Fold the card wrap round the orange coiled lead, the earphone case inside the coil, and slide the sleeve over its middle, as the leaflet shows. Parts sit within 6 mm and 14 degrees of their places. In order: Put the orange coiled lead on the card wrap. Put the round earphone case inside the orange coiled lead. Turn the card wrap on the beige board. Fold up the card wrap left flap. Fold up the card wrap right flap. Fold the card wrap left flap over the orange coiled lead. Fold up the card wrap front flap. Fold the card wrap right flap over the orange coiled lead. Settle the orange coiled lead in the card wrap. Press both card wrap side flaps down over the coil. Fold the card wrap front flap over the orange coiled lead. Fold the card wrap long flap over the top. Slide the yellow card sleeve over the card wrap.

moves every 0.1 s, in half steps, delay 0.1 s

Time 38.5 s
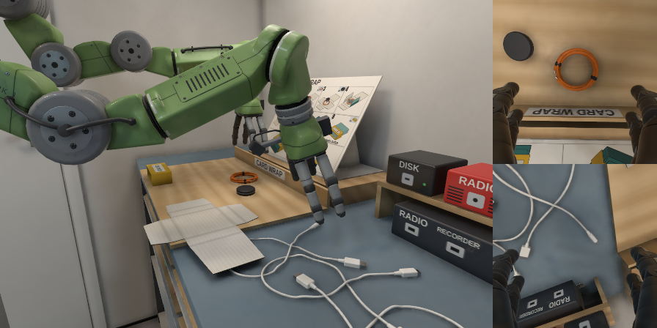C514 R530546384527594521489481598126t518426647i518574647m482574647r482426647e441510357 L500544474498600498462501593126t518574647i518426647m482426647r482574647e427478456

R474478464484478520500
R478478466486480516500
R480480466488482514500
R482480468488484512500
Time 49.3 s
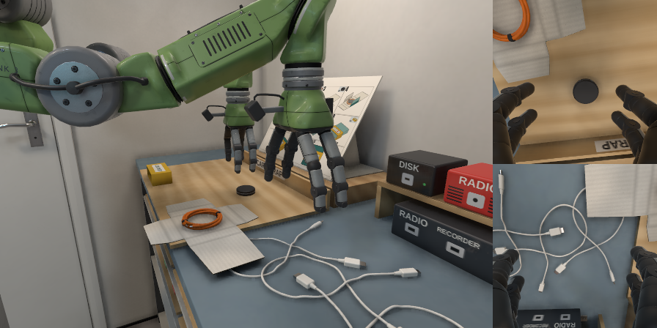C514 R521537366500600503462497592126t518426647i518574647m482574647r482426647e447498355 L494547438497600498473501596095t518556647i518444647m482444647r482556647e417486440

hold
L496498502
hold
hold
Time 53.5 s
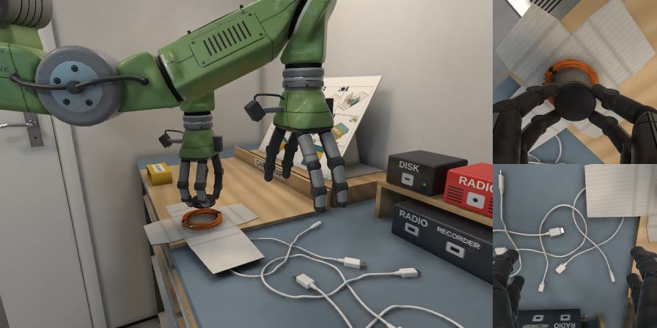C514 R521537366500600503462497592126t518426647i518574647m482574647r482426647e447498355 L472558401498600500533500594035t519526646i518474646m482475646r482525646e402496429

Li500508498r500492498
hold
L496498502498500500500
hold
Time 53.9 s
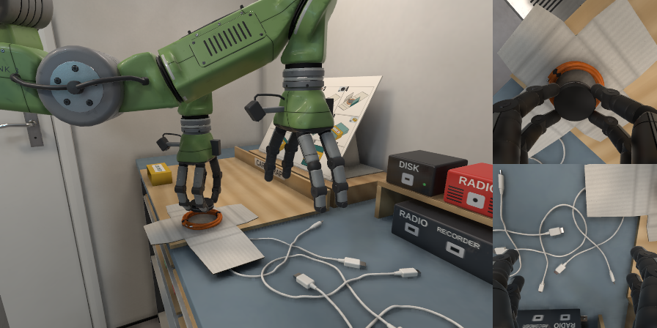C514 R521537366500600503462497592126t518426647i518574647m482574647r482426647e447498355 L471559400498600501533500594035t519526646i518474646m482475646r482525646e401496428

L498508502
L498526504
L496534504
L496526504
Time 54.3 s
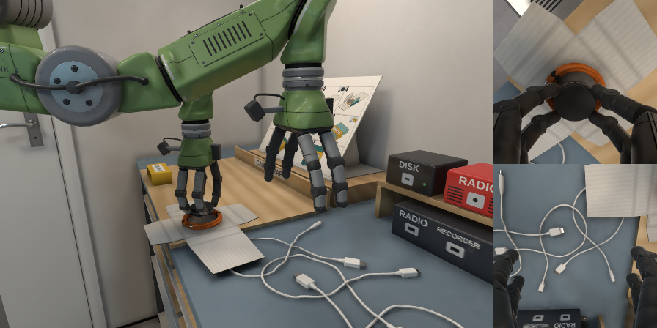C514 R521537366500600503462497592126t518426647i518574647m482574647r482426647e447498355 L471562401497600500533501594035t519526646i518474646m482475646r482525646e401497429

L498514502
hold
hold
hold
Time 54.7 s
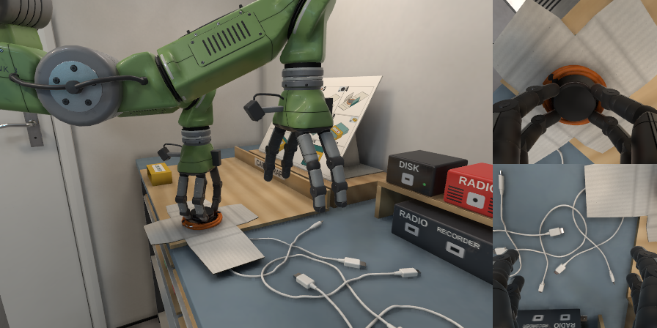C514 R521537366500600503462497592126t518426647i518574647m482574647r482426647e447498355 L471564401498600500533501594035t519526646i518474646m482475646r482525646e401499429

Lt499496499i501506499m501506499r501494499
Lt500499500i500502500m500502500r500498500
Lt500501500i500499500m500499500r500501500
Lt500502500r500502500
Lt500502500i500498500m500498500r500502500
Lt500503500i500497500m500497500r500503500
Lt500503500i500496500m500496500r500503500
Lt500504500i500495500m500495500r500503500
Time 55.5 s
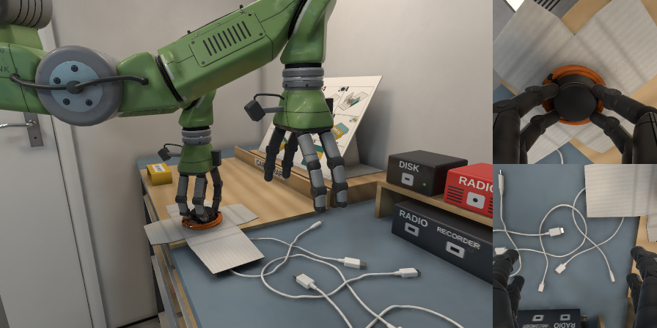C514 R521537366500600503462497592126t518426647i518574647m482574647r482426647e447498355 L471564401498600500533501594038t519527646i518473646m482474646r482527646e401499429

Li500495501m500495501r500503501
Lt500503501i500495501m500494501r500503501
Li500495501
Li500494501m500495501r500503501
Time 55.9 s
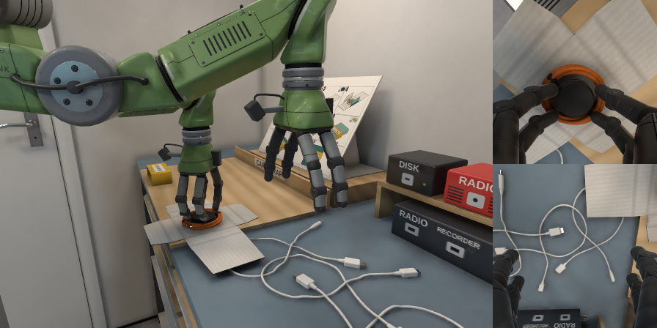C514 R521537366500600503462497592126t518426647i518574647m482574647r482426647e447498355 L472564401498600500533501594042t519530646i518472646m482472646r482528646e401499429

hold
L496502500
L496490500i500496502
L496478502t499501500
L496478502t499499500i500501500m500501500
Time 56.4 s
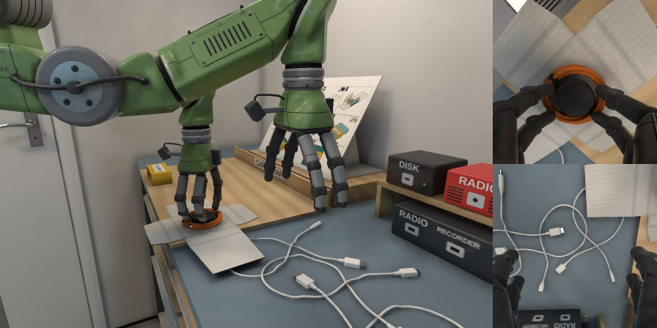C514 R521537366500600503462497592126t518426647i518574647m482574647r482426647e447498355 L471563401498600500533501594049t519531647i518466647m482468646r482531647e401498429

Li500503499r500499500
L498496500t500499500i500503499
hold
Lt500501500r500501500
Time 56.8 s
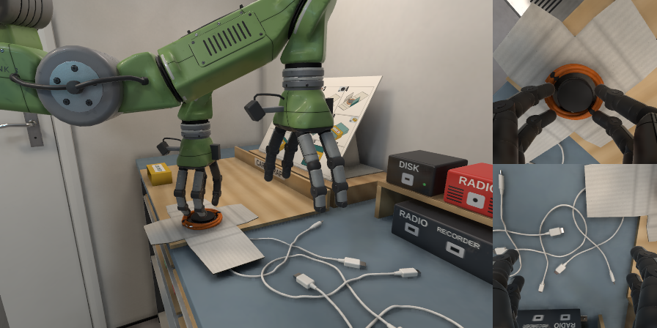C514 R521537366500600503462497592126t518426647i518574647m482574647r482426647e447498355 L471561401498600500533501594046t518530647i518469647m482469646r482530647e401497429

Lt500511502i500490502m500489502r500511502
Lt500535500i500465500m500465500r500536500
Lt500555490i500443490m500443490r500557490
Lt500554481i500443481m500443481r500558481
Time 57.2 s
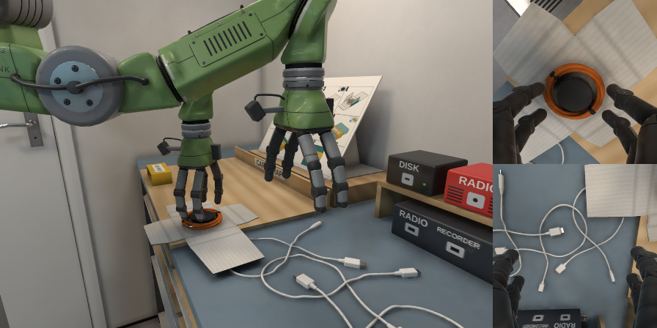C514 R521537366500600503462497592126t518426647i518574647m482574647r482426647e447498355 L471561401498600500533501594092t518555648i518447649m482447649r482553649e401497429

Lt500534482i500462481m500461481r500538481
Lt500516488i500482488m500482488
Lt500507494
Lt500505494
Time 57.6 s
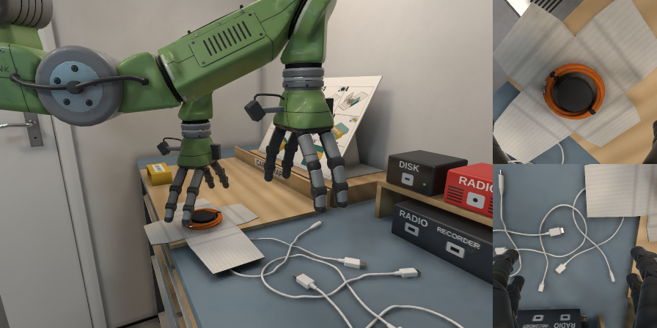C514 R521537366500600503462497592126t518426647i518574647m482574647r482426647e447498355 L471561401498600500533501594126t519599631i518399630m482399630r482601630e401497429

Lr500501499
L496502500
L496522500
L496542502
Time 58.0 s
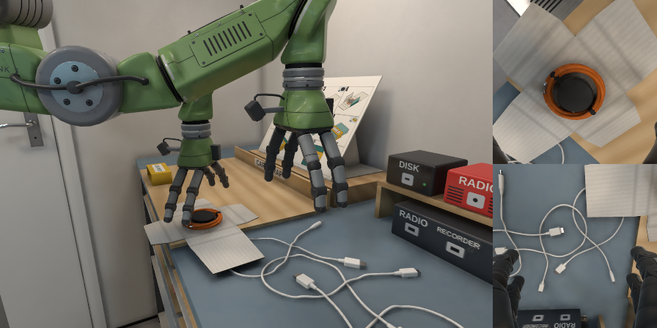C514 R521537366500600503462497592126t518426647i518574647m482574647r482426647e447498355 L471562401498600500533501594126t519601627i518398629m482398629r482601629e401497429

L498548502
L500544500
L500532500
L498520500
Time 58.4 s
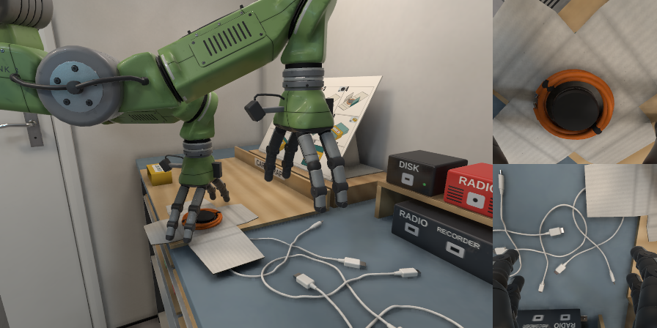C514 R521537366500600503462497592126t518426647i518574647m482574647r482426647e447498355 L471572401497600500533501594126t519600627i518398629m482398629r482601629e402501429

L496510500
L496504502
Lr500501499
Lm500499499
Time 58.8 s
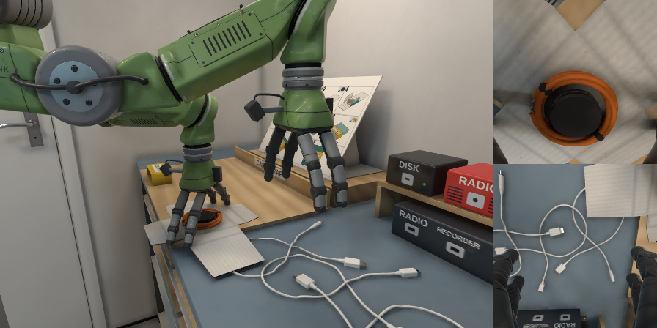C514 R521537366500600503462497592126t518426647i518574647m482574647r482426647e447498355 L471573401498600500533501594126t519601627i518398629m482398629r482601629e402502429

Lr500502499
L498504504502494498500
L500506506502484496500
L502504508502472496500r500499500
L502504512502464498500r500499501
